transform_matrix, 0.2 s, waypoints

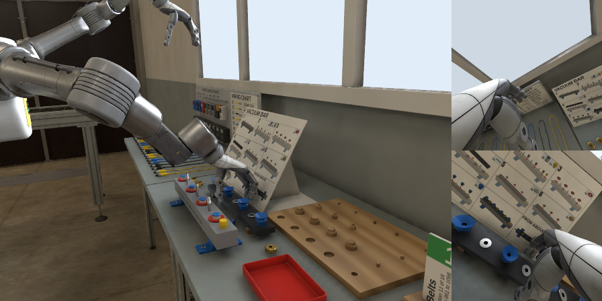R 612 -434 30, 0 1 -100, 98 -20 0, 71, tips 11 7 134, 25 95 135, 6 94 135, -12 96 131. L 674 -30 506, 0 0 -100, -100 0 0, 104, tips 9 10 133, 25 -112 135, 6 -113 135, -11 -113 131. Camera 85 -1242 415, 51 82 -24, 84 -54 -5
right matrix: 0.202 0.979 0.000 0.612 0.979 -0.202 0.005 -0.434 0.005 -0.001 -1.000 0.030; gripper: 0.071; thumb: 0.011 0.007 0.134; index: 0.025 0.095 0.135; middle: 0.006 0.094 0.135; ring: -0.012 0.096 0.131
left matrix: 0.000 -1.000 -0.002 0.674 -1.000 0.000 0.002 -0.030 -0.002 0.002 -1.000 0.506; gripper: 0.104; thumb: 0.009 0.010 0.133; index: 0.025 -0.112 0.135; middle: 0.006 -0.113 0.135; ring: -0.011 -0.113 0.131

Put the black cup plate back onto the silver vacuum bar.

right matrix: 0.202 0.979 0.000 0.611 0.979 -0.202 0.005 -0.434 0.005 -0.001 -1.000 0.023; gripper: 0.072; thumb: 0.012 0.007 0.134
